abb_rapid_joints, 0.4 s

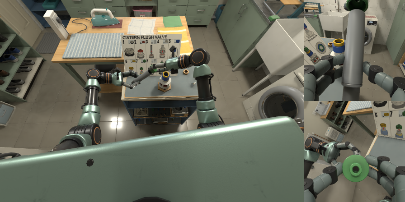R joints 12 6 110 55 -87 90, 535 -83 1171, 36 76 -54, 41 -64 -65, 33, tips 0 -25 145, 12 25 146, -12 26 146. L joints 23 0 67 73 -90 0, 538 12 1083, 0 -96 -29, -100 0 0, 24, tips 0 19 144, 12 -22 146, -12 -21 145. Torso joints 919. Base. Camera 115 -10 1659, 43 -6 -90, -15 -99 0
T_ROB_R: MoveAbsJ [11.5,5.8,109.5,55.3,-86.8,90.0], vmax, fine, tool0;
T_ROB_R: g_MoveTo 33.0;
T_ROB_R: Set_thumb [0.0,-24.5,144.6];
T_ROB_R: Set_index [11.5,25.0,146.1];
T_ROB_R: Set_middle [-11.5,26.1,146.5];
T_ROB_L: MoveAbsJ [22.6,-0.1,67.1,72.9,-90.1,-0.3], vmax, fine, tool0;
T_ROB_L: g_MoveTo 23.5;
T_ROB_L: Set_thumb [0.0,19.3,143.6];
T_ROB_L: Set_index [11.5,-21.8,145.6];
T_ROB_L: Set_middle [-11.5,-20.8,145.5];
Set_torso [918.9];
Set_base [0.0,0.0,0.0];

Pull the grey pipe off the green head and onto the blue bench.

T_ROB_R: MoveAbsJ [13.1,8.5,108.9,52.9,-87.1,93.2], vmax, fine, tool0;
T_ROB_R: g_MoveTo 17.6;
T_ROB_R: Set_thumb [0.0,-4.6,137.4];
T_ROB_R: Set_index [11.5,8.9,141.0];
T_ROB_R: Set_middle [-11.5,8.1,140.5];
T_ROB_L: MoveAbsJ [25.3,1.0,62.5,70.4,-89.3,-1.8], vmax, fine, tool0;
T_ROB_L: g_MoveTo 8.9;
T_ROB_L: Set_thumb [0.0,-8.8,129.0];
T_ROB_L: Set_index [11.5,3.0,135.7];
T_ROB_L: Set_middle [-11.5,2.8,135.6];
